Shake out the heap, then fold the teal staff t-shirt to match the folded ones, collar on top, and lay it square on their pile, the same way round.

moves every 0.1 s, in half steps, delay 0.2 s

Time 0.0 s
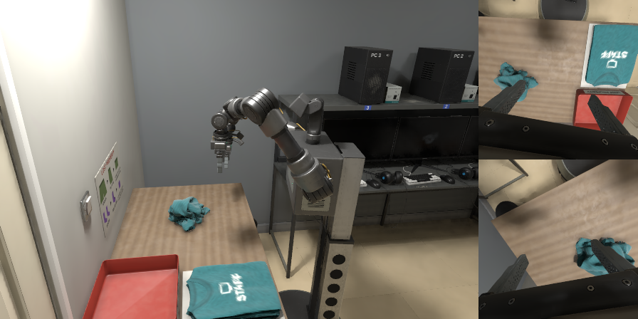C523 R483682676500600500498500400110e524605720 L482640574500600500498500400110e520558520

hold
R494504495
R482512484500500503500e486486483
R467522474500500506500e476476469
R453530465500500506500e465482462
R443536459499500507500e456502459
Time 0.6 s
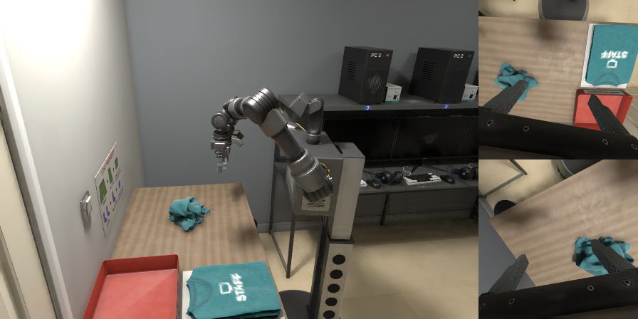C523 R481684675499600500498500400110e523604718 L482640575500600500498500400110e520558521

R437540456501500508500e450514457
R436544455499500510500e450522454
R437542454499500510500
R437542454499500510500
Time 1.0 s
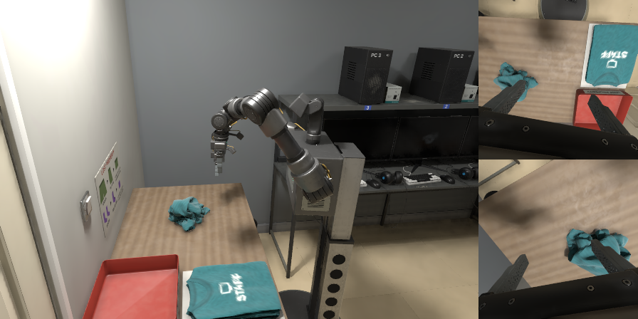C523 R469692666495600501498501400110e514603710 L482640574500600500498500400110e520558521

R435542452501500511500
R437542454499500510500
R440540456501500508500
R449534461501500508500
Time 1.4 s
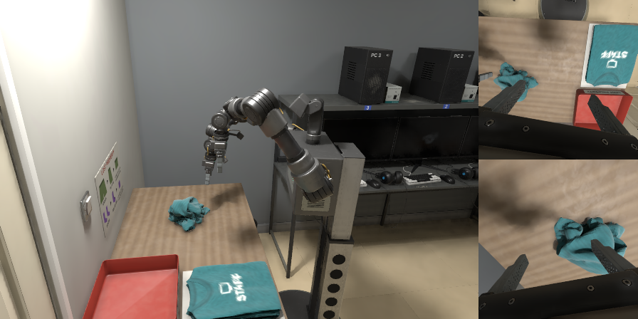C523 R456701657488599501498501400110e504608700 L482640575500600500498500400110e520558521

R461524469
R477512480499500504500
R491504492
hold
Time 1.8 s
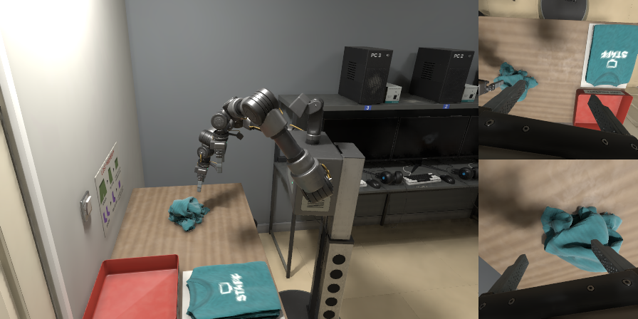C523 R446707650484599501498501400110e497614690 L482640574500600500498500400110e520558521

hold
hold
R492510506500500500497
R484522513500500500492
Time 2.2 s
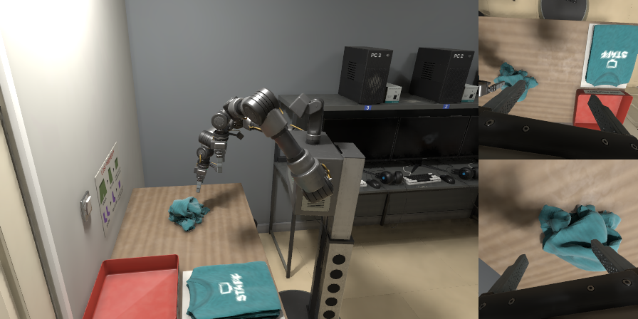C523 R446707649483599501498500400110e496615690 L482640575500600500498500400110e520558521

R476538519
R472548523500500500493
R468558525
R469562524500500503497
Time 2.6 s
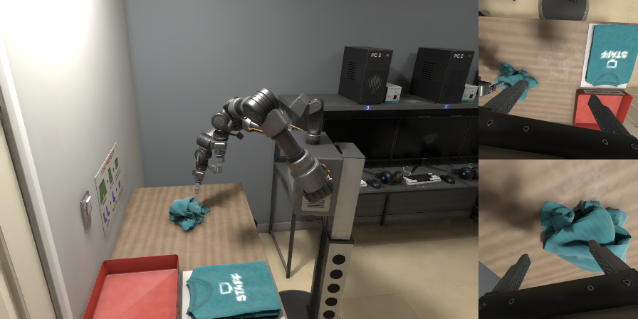C523 R442712652483599501498500400096e496618689 L482640574500600500498500400110e520558521

R473568516
R478572507
R482572503
R486564504e491542479
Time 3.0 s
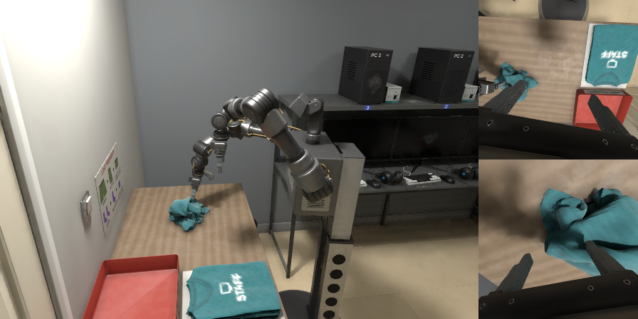C523 R436726656483599501498500400093e493627687 L482640575500600500498500400110e520558521

R492552503
R496538502
R500520500
hold
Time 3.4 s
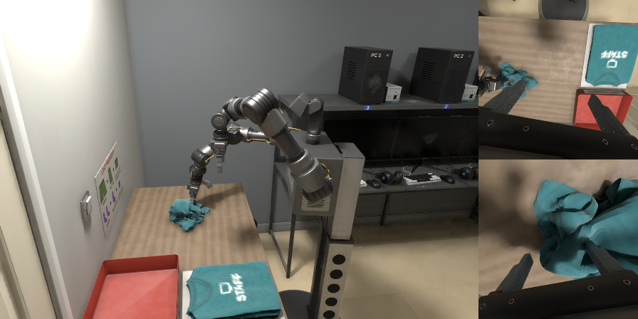C523 R433738657483599501498500400093e491637683 L482640574500600500498500400110e520558521

R500500500
R500500500500500500460
R500500500500500500460
R500500500501500498460
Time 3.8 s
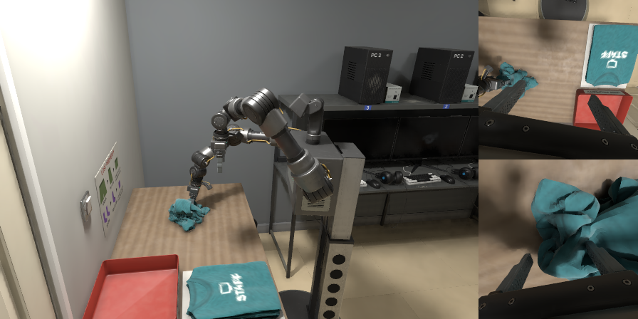C523 R433740657482598501498500400093e491639683 L482640574500600500498500400110e520558521

R500500500501500498460
R500500500500500500490
R500500500500500500490
R500500500500500500490
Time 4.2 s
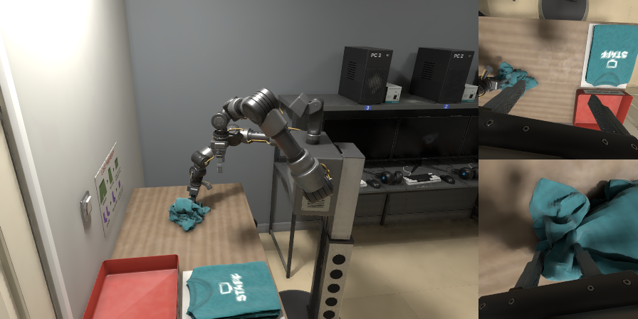C523 R433740657483599501498500400053e491639682 L482640574500600500498500400110e520558521

R500500500500500500490
R500500500502500501490
R500500500502500501490
R500500500500500500490
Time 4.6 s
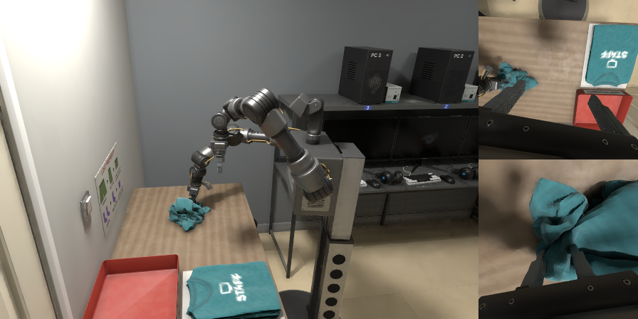C523 R433740657483599501498500400046e491639682 L482640574500600500498500400110e520558521

R500500500500500500490
R500500500500500500490
hold
hold
R500500500500500500490
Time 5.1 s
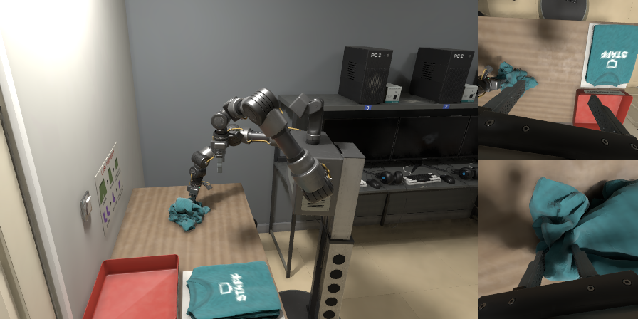C523 R433740657482598501498501400046e491639682 L482640574500600500498500400110e520558521

R500500500500500500490
R500500500500500500490
R500500500500500500490
R500500500500500500490
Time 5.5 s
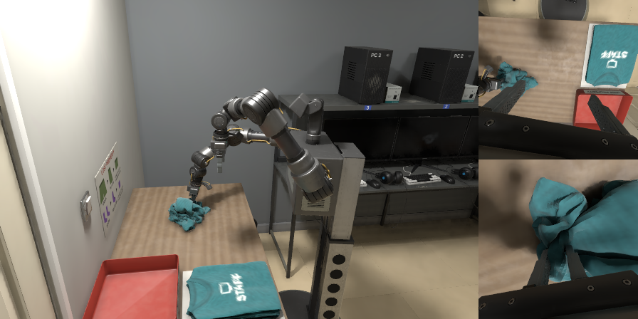C523 R433740657483598501498500400026e491639682 L482640574500600500498500400110e520558521

R500500500500500500490
R500500500500500500492
R500500500500500500493
R500500500500500500495
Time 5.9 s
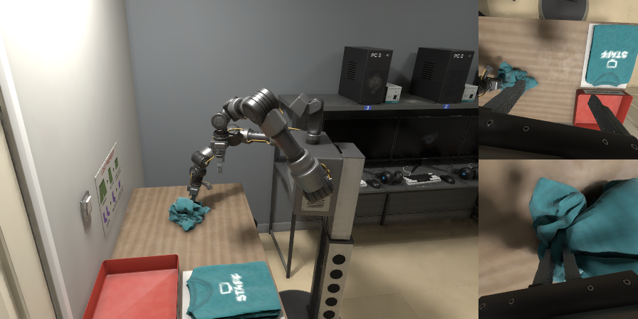C523 R433740657483598501498500400014e491639682 L482640574500600500498500400110e520558521

hold
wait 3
R503482497500498500500 L502500494503494500500
R505460494500498503500 L503500487506490500500
R508438491500498506500 L504500477510484501500
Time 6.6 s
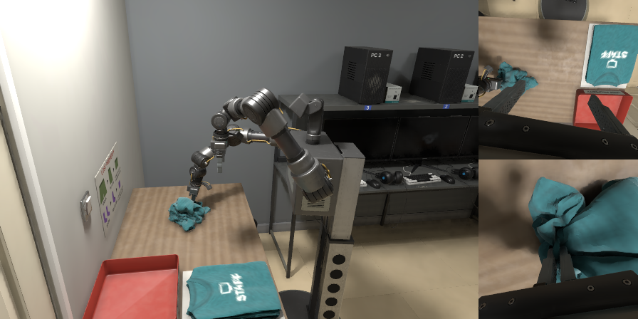C523 R433740657483598501498500400008e491639682 L482640574500600500498500400110e520558521

R512426489500496506500e512446529 L505500470513478500500
R512414486499496507500e513436525 L505500467516474500500
R513408485499496507500e516436524 L505500467517472502500
R517406483499496507500e517436520 L505500467517472502500
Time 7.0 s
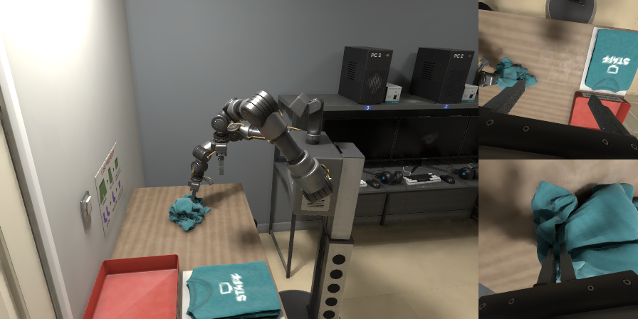C523 R435729655479598501500500400008e493631687 L482640571500600506509506401110e519559511

R520404483499496507500 L505500467516472500500
R521404481499496507500 L503500469517472499500
R523406480500496506500 L504502471517472499500
R521406479500496506500 L504504471517472502500
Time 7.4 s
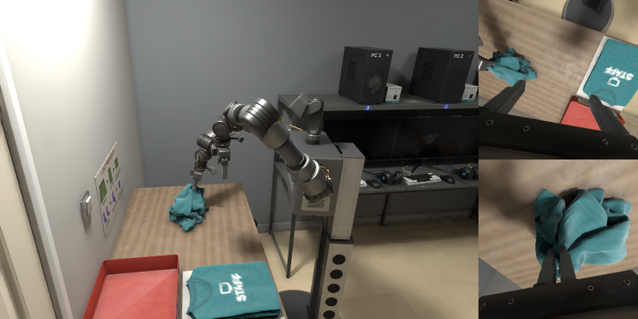C523 R438710652474596500502500400008e497617691 L483641564497598517528518406110e519562495

R521404479499494507500e523438507 L504506471517472502500
R524406478499494510500e526438507 L504504474517474499500
R525406477499494510500e527442505 L505504478518474497500
R528408477498496511500e529446506 L507504480521476494500
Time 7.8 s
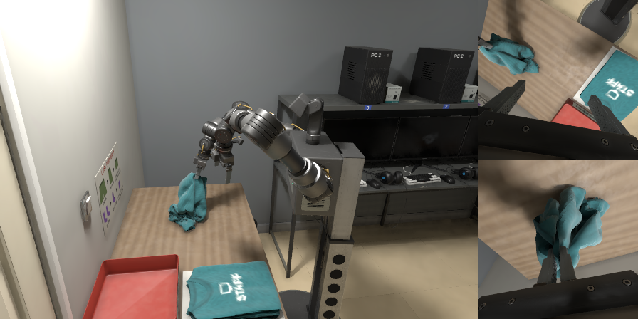C523 R442690648469595499505500400008e501606694 L484641558492596528547529416110e520567481

R531410476498494511500e532448509 L507502480522478493500
R533412473498494514500e533450507 L505504478522480490500
R533412471497494513500e531452503 L506506481522480490500
R535414469497494513500e531450498 L504506483522482493500
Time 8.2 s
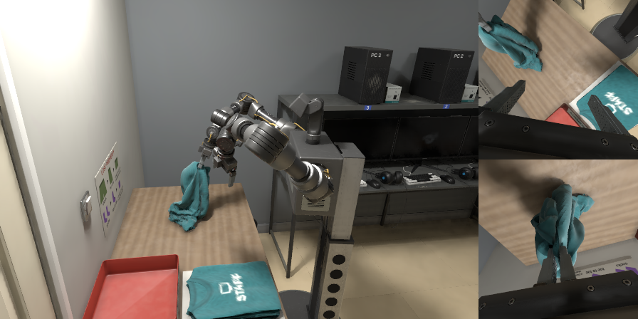C523 R448671643461592497509500400008e507594696 L485642553489591540561538431110e523574468

R536414468498494511500 L505506485522482493500
R538416465500494513500 L505508485522480490500
R538416465498494514500e538448490 L505508485522480490500
R541416464497494513500e553434488 L504510483522480493500
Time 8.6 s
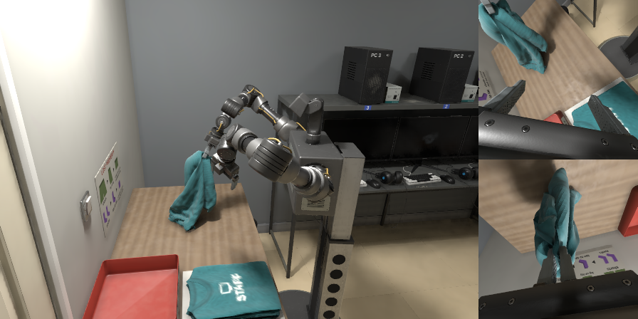C523 R455653637452588493513500401008e514584696 L485643550488584552572543446110e526582457

R543416466497494513500e557434486 L506508484522480493500
R539422470498494511500e543454490 L505506485519482493500
R533432473499496510500e501498498 L503508490518486494500
R525434477499496510500e467528498 L501508490517486493500
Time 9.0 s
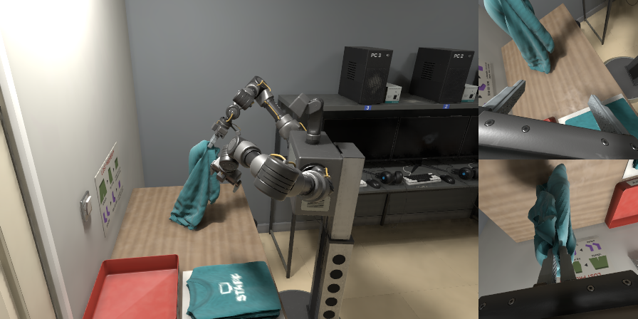C523 R463636630444582490517500401007e524571693 L486645546485576563582546465110e530592447

R521428476498494511500e481510494 L499510489521482491500
R522418474497494513500e516476490 L500512487523480491500
R528410471497494516500e550450488 L507512485523478491500
R528408474497494516500e573440489 L512510484525480490500
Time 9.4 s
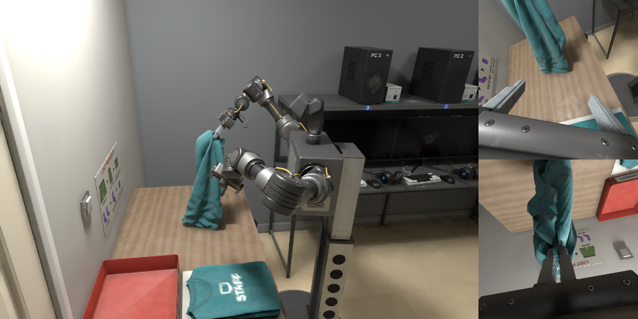C523 R469621624439578487520500402007e522572692 L486647544481568571587545481110e534600440

R521412479498494514500e580440490 L509508487526484488500
R512416484497496513500e576448489 L505510488529488488500
R504416483495496512500e563460485 L503512490529490488500
R506414481495496512500e547472485 L505514488529490485500
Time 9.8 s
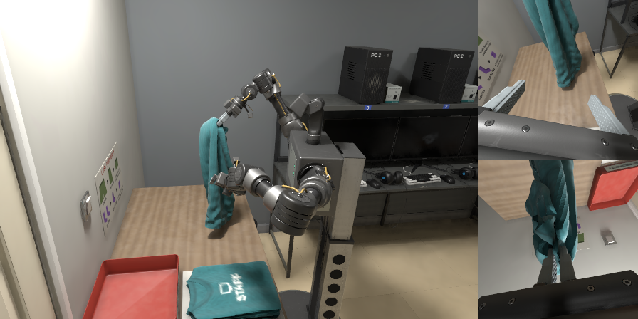C523 R475603619431571484524501403007e536560690 L488649541475556579592540501110e541611434

R509414481497494513500e535478488 L505512488529492485500
R509418484497496513500e529482488 L508512488530492486500
R507420485497496513500e525484487 L508514491530492486500
R506422487497496513500e525484487 L508514491530492486500
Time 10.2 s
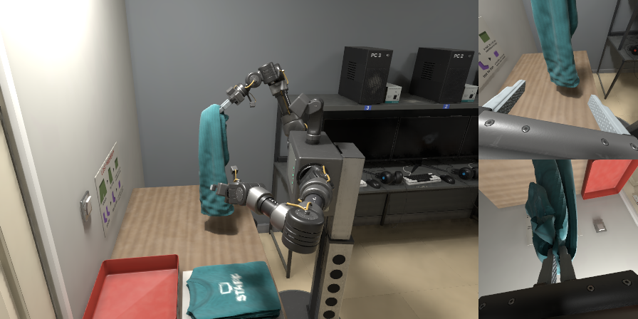C523 R476586615426565480527500404007e546553686 L489652539474542587595529514110e548621429

R506420487497496513500e525484487 L506514490529492488500
R505420488495496512500e525486487 L506516490529492488500
R505426488495496512500 L509516492527492487500
R502436491497496510500 L508514494525494487500
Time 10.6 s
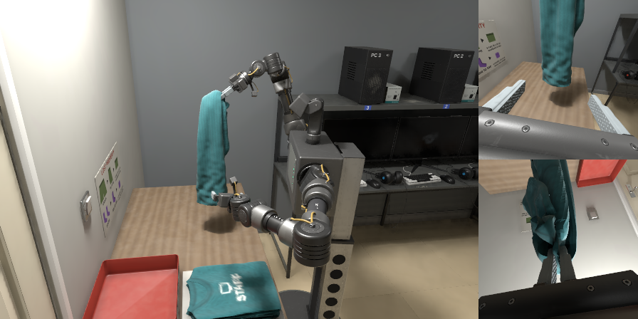C523 R477569612422558477529501404007e551550683 L490655536472525593596515525110e555629426

R501450496498496509500 L505510497519496490500
R500462497499498507500 L501508496514496493500
hold
hold
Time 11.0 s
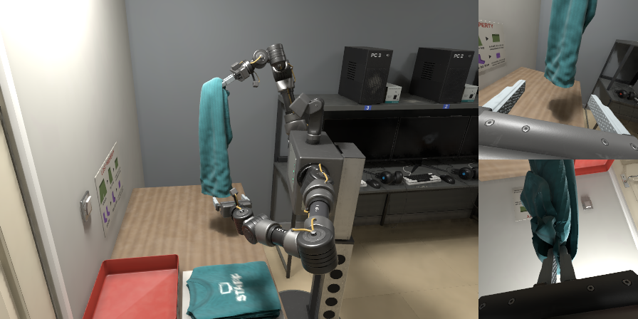C523 R478556610419552473532501405007e555548680 L492658535469512594595502531110e558633426

hold
hold
hold
R500498500
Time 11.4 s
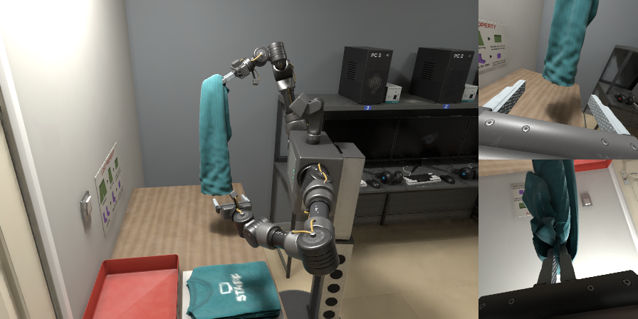C523 R478554610418551473532501405007e555547679 L492658534468509594595500532110e558634426

hold
hold
hold
hold
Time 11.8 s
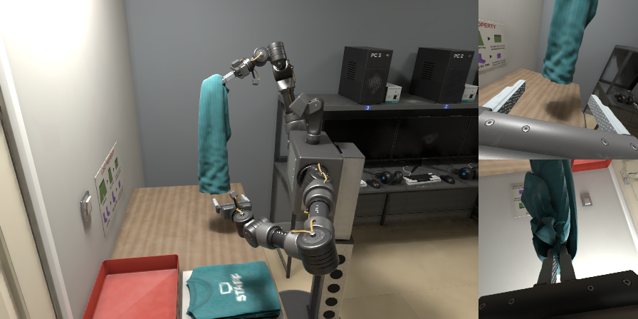C523 R478554610418551473532501405007e555547679 L492658535468509594595500532110e558634426

hold
hold
hold
hold
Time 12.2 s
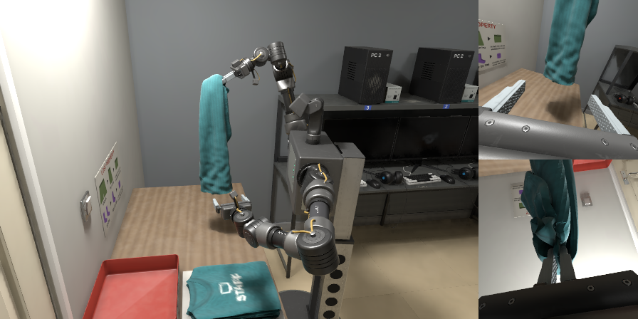C523 R478554610418551473532501405007e555547679 L492658535468509594595500532110e558634426

hold
hold
hold
hold
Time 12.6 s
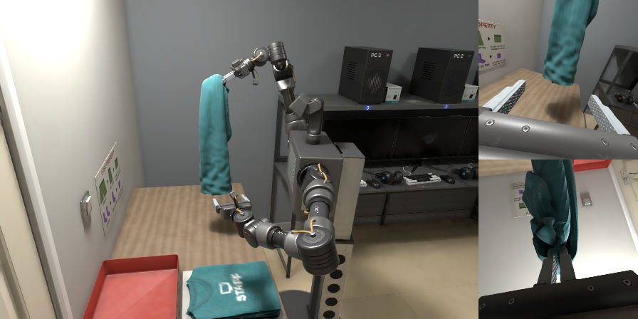C523 R478554610418551473532501405007e555547679 L492658535468509594595500532110e558634426

hold
hold
hold
hold
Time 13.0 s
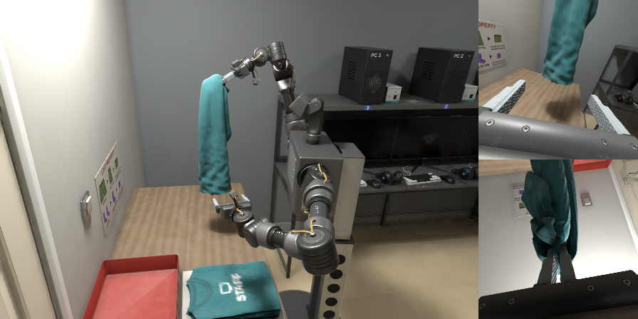C523 R478554610418551473532501405007e555547679 L492658535468509594595500532110e558634426

hold
hold
hold
hold
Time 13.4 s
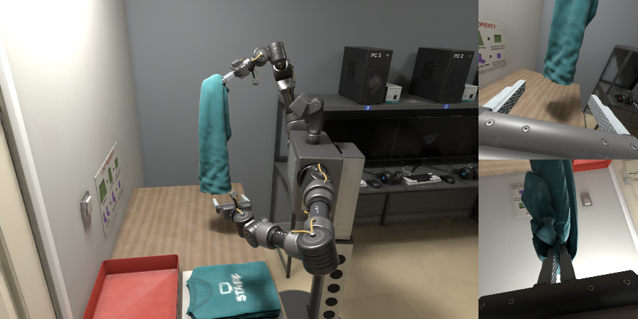C523 R478554610418551473532501405007e555547679 L492658535468509594595500532110e558634426

hold
hold
hold
hold
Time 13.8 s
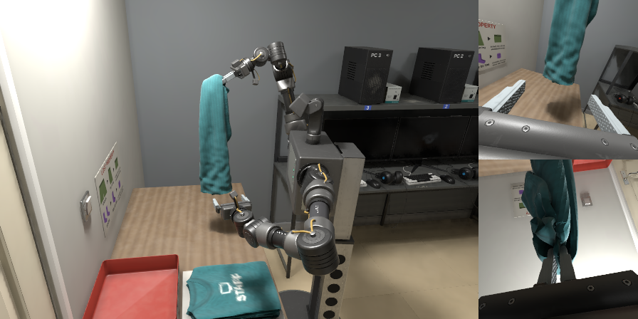C523 R478554610418551473532501405007e555547679 L492658535468509594595500532110e558634426

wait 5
R502512504
R500578518
R497650534 L502500501
R496662541
R498594527497498500500
R501502498
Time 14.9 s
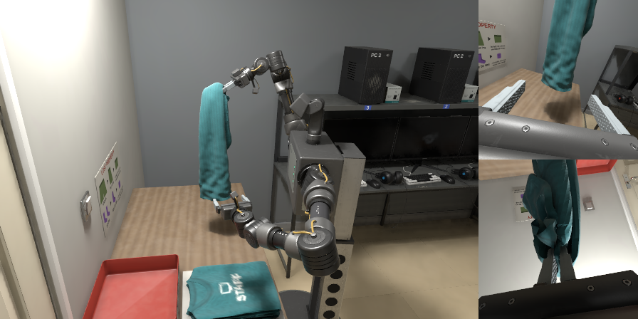C523 R478569613418550473532502405007e550552688 L492658534468509594595500532110e558634426

R506404466e523466451
R506340444e549438410
R504336446e560436396
R502400470
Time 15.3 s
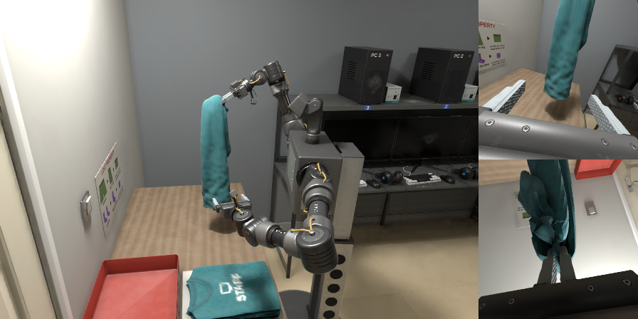C523 R477574615418550472532500405007e549554690 L491658535468509594595500532110e558634426

R499490502e498498493
R497594537e459536563 L496500507500500500500
R496664560e447560602 L496500507
R499664557e457560593
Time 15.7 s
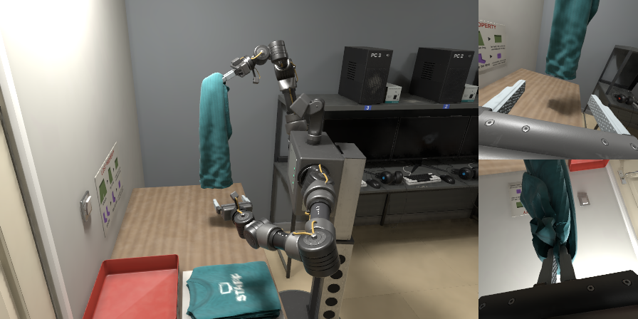C523 R478553607418551473532501405007e556546677 L492658534468509594595500532110e558634426

R504594530
R507502495
R506400463
R503338444501500498500e548438407
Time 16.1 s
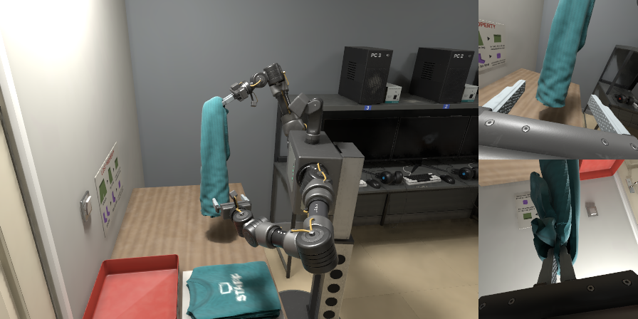C523 R477581617418550472532500405007e547557694 L491658536468509594595500532110e558634426

R503340450e562436398
R505404473e542464436
R503496503e494502500
R496598539e457540568
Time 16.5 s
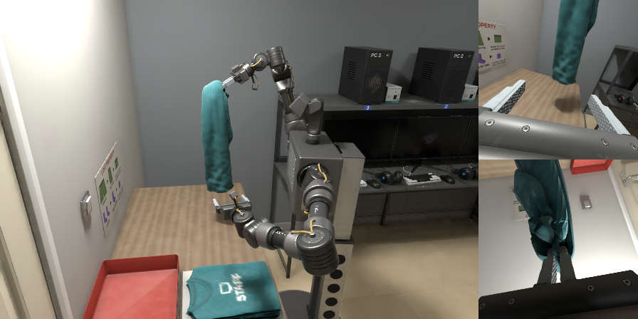C523 R478556608418551473532500405007e555547679 L492658534468509594595500532110e558634426

R492666562e447562605
R496664560e460560592
R502594531
R508498497
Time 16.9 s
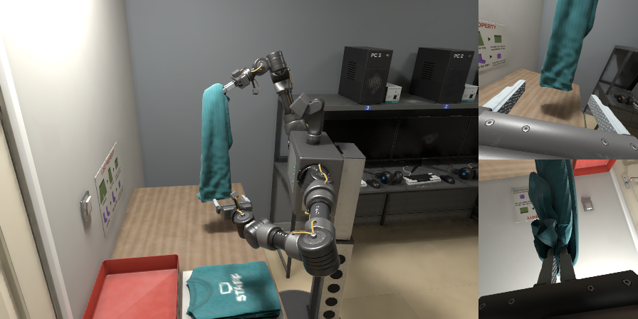C523 R478570613418550473532501405007e550553688 L492658534468509594595500532110e558634426

R509398468
R507332456e553438417
R504346464e560442415
R503418484e537470450
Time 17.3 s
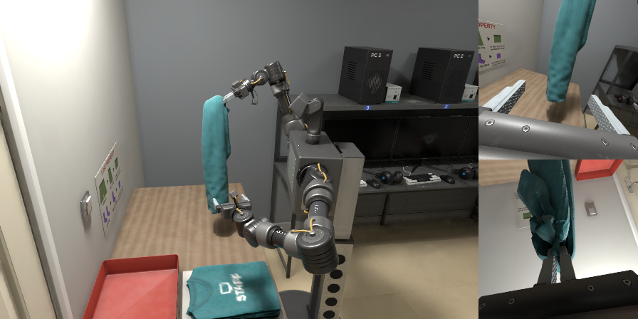C523 R478573615418550472532500405007e549555691 L492658535468509594595500532110e558634426

R500478500e510492488
hold
hold
hold
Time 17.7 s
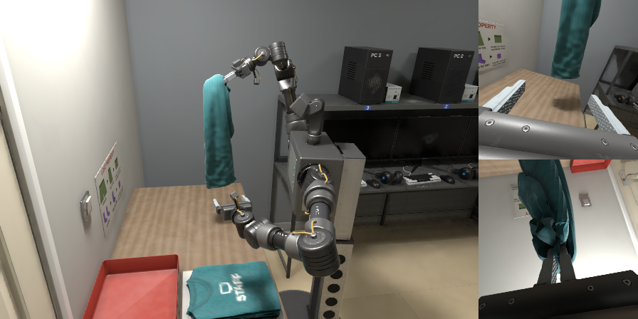C523 R479553610418551473532501405007e557547680 L492658534468509594595500532110e558634426

hold
hold
hold
hold
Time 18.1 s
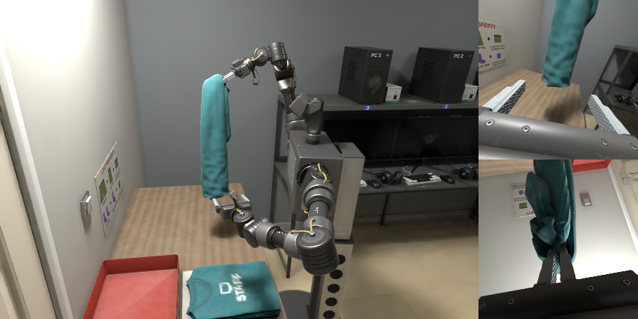C523 R478554611418551473532500405007e557547680 L492658535468509594595500532110e558634426

hold
hold
hold
hold
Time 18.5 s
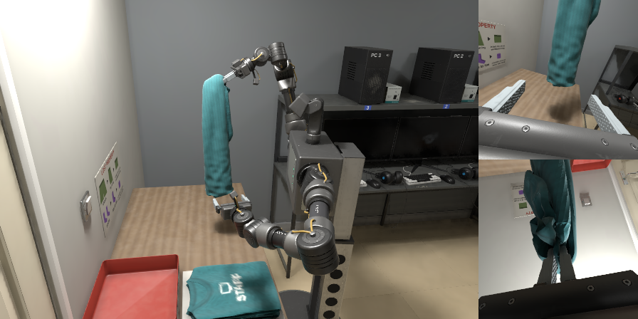C523 R478554611418551473532500405007e557547680 L492658535468509594595500532110e558634426

hold
hold
hold
hold
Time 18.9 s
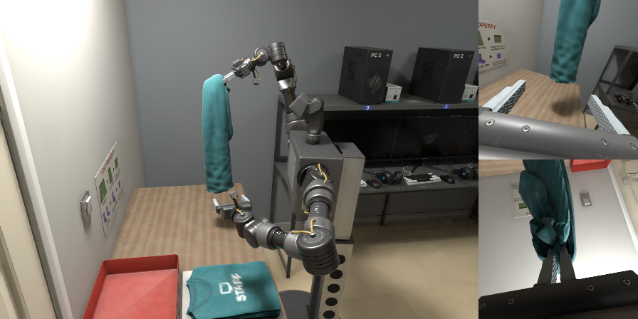C523 R478554611418551473532500405007e557547680 L492658534468509594595500532110e558634426

hold
hold
hold
hold
